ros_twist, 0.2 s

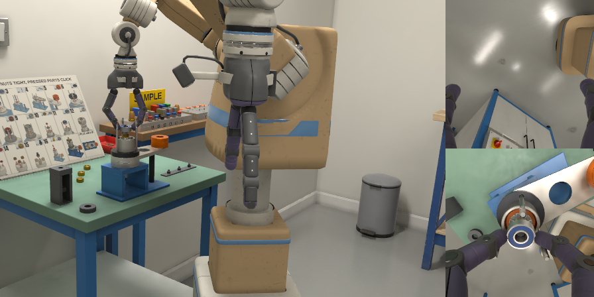R 325 -135 191, 0 0 -100, -96 -29 0, 28, tips 0 -21 146, 0 23 146. L 146 616 285, 0 0 -100, 0 -100 0, 126, tips 0 75 146, 0 -74 147. Base. Camera 257 1225 473, -14 -96 -24, -99 13 5

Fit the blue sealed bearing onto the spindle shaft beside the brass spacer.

right_twist: {linear: {x: 0.001, y: 0.000, z: -0.034}, angular: {x: 0.00, y: 0.00, z: 0.00}}
right_gripper: {position: 0.012}
right_thumb: {thumb_x: 0.000, thumb_y: 0.000, thumb_z: 0.000}
right_index: {index_x: 0.000, index_y: 0.000, index_z: 0.000}
left_twist: {linear: {x: 0.000, y: 0.000, z: 0.000}, angular: {x: 0.00, y: 0.00, z: 0.00}}
left_gripper: {position: 0.126}
left_thumb: {thumb_x: 0.000, thumb_y: 0.000, thumb_z: 0.000}
left_index: {index_x: 0.000, index_y: 0.000, index_z: 0.000}
cmd_vel: {linear: {x: 0.000, y: 0.000}, angular: {z: 0.00}}
